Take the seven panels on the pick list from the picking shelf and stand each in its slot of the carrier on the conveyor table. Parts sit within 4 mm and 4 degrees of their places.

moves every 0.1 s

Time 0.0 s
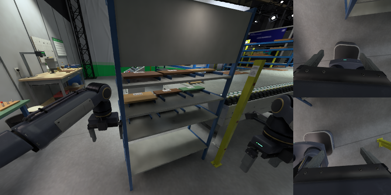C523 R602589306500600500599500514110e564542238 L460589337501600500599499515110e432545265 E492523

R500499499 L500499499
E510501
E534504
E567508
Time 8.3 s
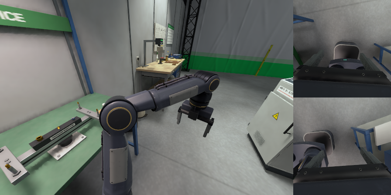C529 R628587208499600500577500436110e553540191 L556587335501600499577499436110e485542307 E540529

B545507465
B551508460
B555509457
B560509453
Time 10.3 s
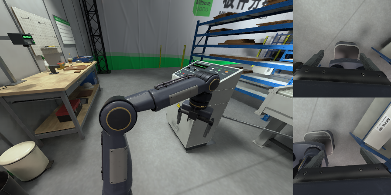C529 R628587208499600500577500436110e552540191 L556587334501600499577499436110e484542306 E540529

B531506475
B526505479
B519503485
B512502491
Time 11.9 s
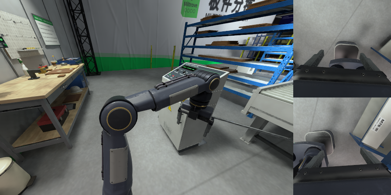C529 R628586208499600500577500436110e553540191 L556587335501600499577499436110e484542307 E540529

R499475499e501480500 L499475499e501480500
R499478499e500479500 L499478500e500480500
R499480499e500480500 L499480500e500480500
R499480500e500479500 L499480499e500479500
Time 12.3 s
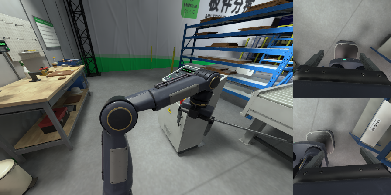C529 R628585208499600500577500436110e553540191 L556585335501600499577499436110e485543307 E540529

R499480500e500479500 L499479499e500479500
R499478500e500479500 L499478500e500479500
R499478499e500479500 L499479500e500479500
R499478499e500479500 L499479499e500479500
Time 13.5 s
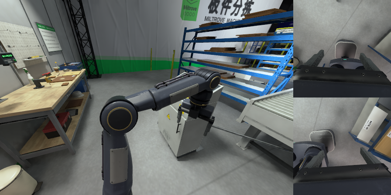C529 R628585208499600500577500436110e553540191 L556586335501600499577499436110e485542307 E540529

R499480500e500480500 L499479499e500480500
R498480499e499480500 L499479499e500480500
R498480499e499480500 L499480499e500480500
R499479499e500479500 L499480499e499479500
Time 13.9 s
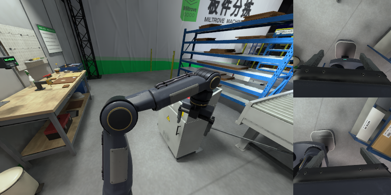C529 R628585208499600500577500436110e553540191 L556585335501600499577499436110e485542307 E540529

R499480500e500479500 L499480499e499479500
R499482500e500479500 L498482500e499479500
R499486500e499481500 L498486500e499481500
R499491499e499488500 L499491500e499487500
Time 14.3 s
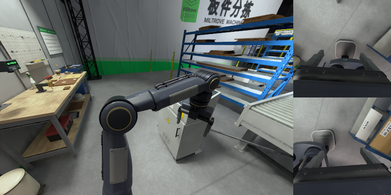C529 R628587208499600500577500436110e553540191 L556587335501600499577499436110e484542307 E540529

hold
hold
hold
hold
hold
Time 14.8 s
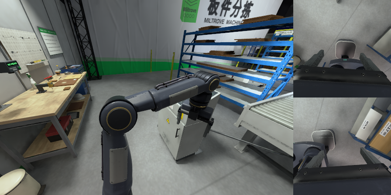C529 R628587208499600500577500436110e552540191 L556587335501600499577499436110e484542307 E540529

E492502
E468507
E435514
E404521
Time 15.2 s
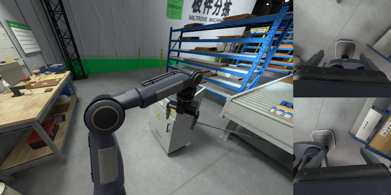C531 R630587228499600500586500449110e558539199 L539587342501600499586499449110e472542303 E531530

E386525
L499499499 E384525
E401521
E434514
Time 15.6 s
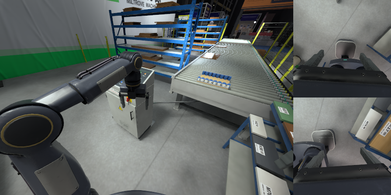C536 R617584285500600499600500493110e565537227 L484584346501600499600499493110e442540281 E505536

hold
hold
hold
hold
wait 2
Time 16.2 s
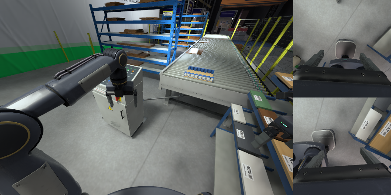C537 R612584293500600499600500500110e565537232 L475584344501600499600499500110e438539276 E500537

hold
B503501497
B510502490
B518504481
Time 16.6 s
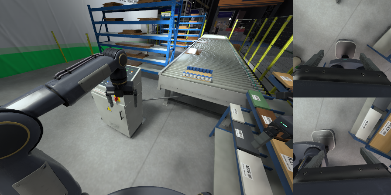C537 R612584293500600500600500500110e565537232 L475584344501600500600499500110e438539276 E500537

B526506473
B534507464
B540508457
B547509450
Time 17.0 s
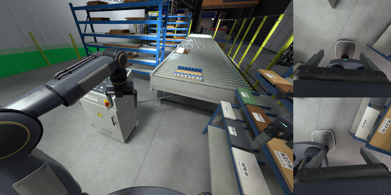C537 R612584293500600500600500500110e566537231 L475584344501600500600499500110e438539273 E500537

B553511444
B557511439
B562511434
B567512430
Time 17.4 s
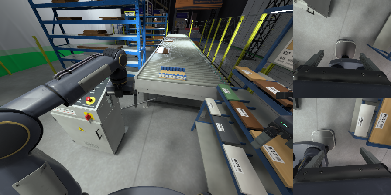C537 R612584293500600500600500500110e566537230 L475584344501600500600499500110e439539271 E500537

B569513428
B571513426
B570512426
B570512426
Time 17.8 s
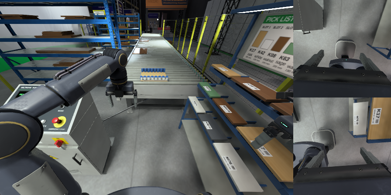C538 R612584293500600499600500500110e567537229 L476584344501600499600499500110e439539271 E500537

B568512428
B568512429
B564511433
B559511438
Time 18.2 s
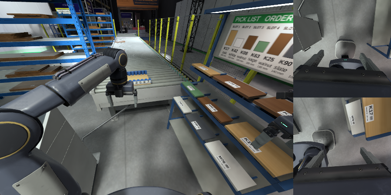C538 R612584293500600499600500500110e566537229 L476584344501600499600499500110e439539271 E500537

B552510444
B548509449
R500499498 B542508455
B535508463
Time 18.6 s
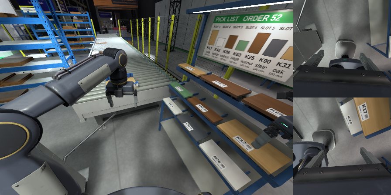C538 R612584293500600499600500500110e566537230 L476584343501600499600499500110e438539273 E500537

B526506473
B519504480
B510502489
B504502494
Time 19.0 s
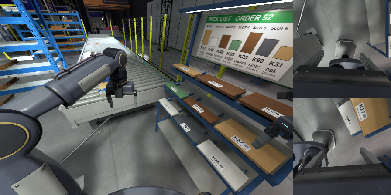C538 R612584293500600499600500500110e565537231 L475584343501600499600499500110e438539275 E500537

B503506492
B506513482
B510521471
B514528461
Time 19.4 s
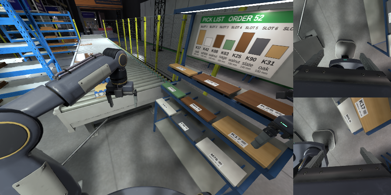C537 R612584293499600499600501500110e566537232 L475584344501600499600499500110e439539275 E500537

B519534451
B522539443
B524543436
B528548428
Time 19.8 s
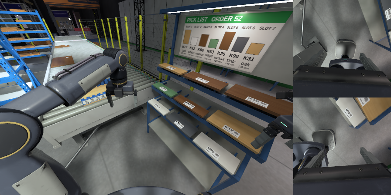C537 R612584293499600500600501500110e568537232 L475584344501600500600499500110e440539273 E500537

B530551424
B530553423
B532556418
B533555418
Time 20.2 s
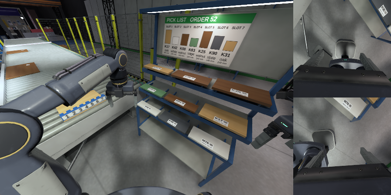C537 R612584293500600500600500500110e569537232 L475584344501600500600499500110e440539273 E500537

B533554418
B530552423
B528549428
B526546432
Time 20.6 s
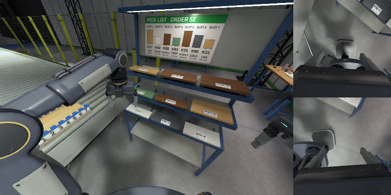C537 R612584293500600500600500500110e568537232 L476584344501600499600499500110e440539274 E500537

B524542437
B521538445
B517531456
B513524465
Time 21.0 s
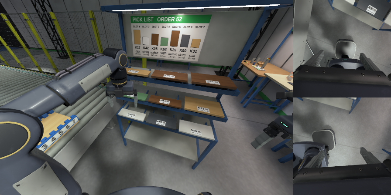C537 R612584293500600499600500500110e567537232 L476584344501600499600499500110e440539274 E500537

B509517474
B505510486
hold
hold
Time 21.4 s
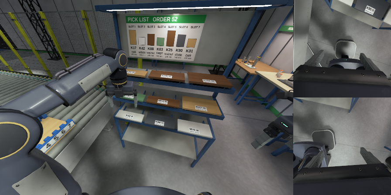C537 R612584293500600499600500500110e565537231 L476584344501600499600499500110e439539276 E500537

hold
hold
hold
hold
hold
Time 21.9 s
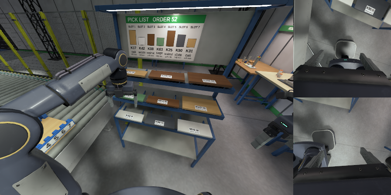C537 R612584293500600499600500500110e565537232 L475584344501600499600499500110e438539276 E500537

R498504502501498500500 L499501502501499499500
R497510506502496500495 L498503506502498498492
R494519512503493500500 L497504512503495496500
R491527518504491501490 L497506517505493494484
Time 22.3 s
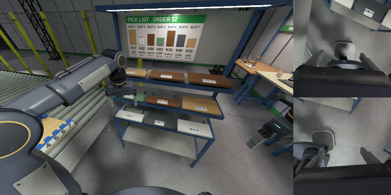C537 R611588296500600502600500506110e566537231 L475585347504600502600496504109e438539277 E500537

R489535524506488501500 L496507523507492493500
R488539528507486501489 L495508526508491492493
R487542528507485501500 L494509528508490491500
R487543528507485501494 L495509527508490491493
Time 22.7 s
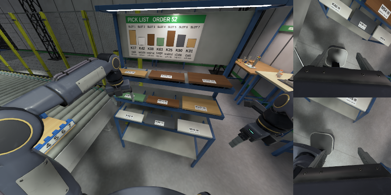C537 R606605308497599510597501525095e570537234 L473589358515598513597483516087e436540278 E500537

R486542528507485501500 L495508527508490491500
R485541527507486501494 L495508526509490491493
R484542527507486501500 L494508525509491492500
R484543527508486501494 L494507525509491491494
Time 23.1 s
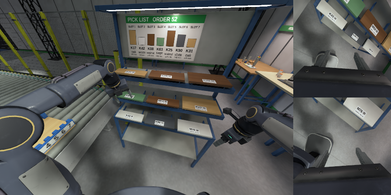C537 R600624320492598518589499546083e577537241 L471593370524593528591469527073e435541278 E500537

R484542527508486500500 L494507524509491491500
R482541527508485500492 L493506522509491491494
R482540526509485500500 L493506521509491491500
R482541524509486499492 L494507521509491491494
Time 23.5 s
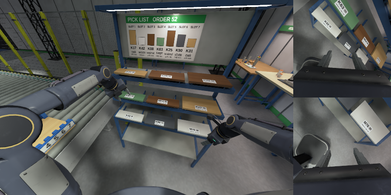C537 R592642332486595526577493563069e585540254 L468596380531585543582453533061e432541279 E500537

R481540521510486499500 L494508520509492491500
R478540519510485499492 L493507520509492490494
R477539516511486498500 L493505519509491490500
R476537513512487497493 L493504519509491491495
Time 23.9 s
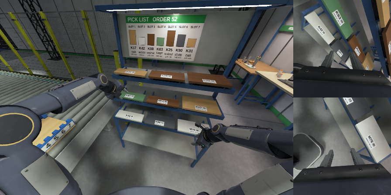C537 R583659340481591536562482577053e594545268 L466599389536573558570438536049e430542279 E500537

R475535511513488497500 L493503518509492491500
R474533511513488496493 L493503518509492491494
R474530511514489496500 L493503519509491491500
R473526511515491495495 L493502518509491491496
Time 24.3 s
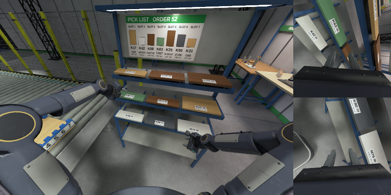C537 R572674345479584549546465581039e605557281 L463601398536560571556425535038e428544281 E500537

R474522510515493495500 L494500517508491492500
R474519510515494494500 L494499517508490492500
R475518511516494494500 L495498518509490492500
R475517512516495494500 L495497518509490492500
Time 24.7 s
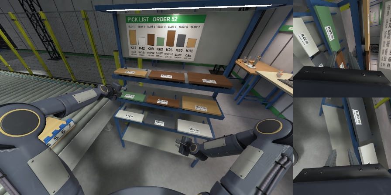C537 R561683350479573565535444575034e610572296 L460601406532547582542415532034e426546285 E500537

R475516513516496494500 L495495518509490492500
R475515513517497494500 L495495518509490492500
R477513514517497494500 L495494518508489493500
R477511514517497493500 L496493518508489493500
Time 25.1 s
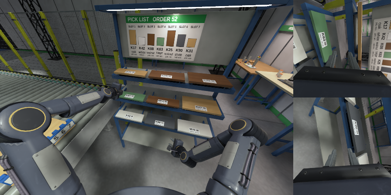C538 R551690355481558579525425561034e608592312 L458599414523533592527407527034e425549290 E500537

R477510515517498493500 L498491518509489493500
R476510516518498493500 L496492519509489494500
R476510518518498494500 L498491520509489494500
R476509519518498494500 L498491521509489494500
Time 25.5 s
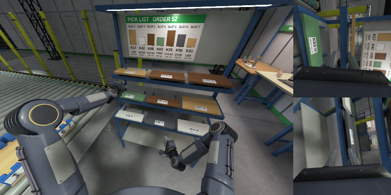C538 R541694363483538591515410540034e599612323 L457596423510519598514403518034e427553297 E500537

R477508520518498494500 L499491521509489494500
R477507522518498493500 L499491523509488495500
R479506528517498493500e474532509 L500490525509488495500
R482506532516498494500 L501491526509489496500
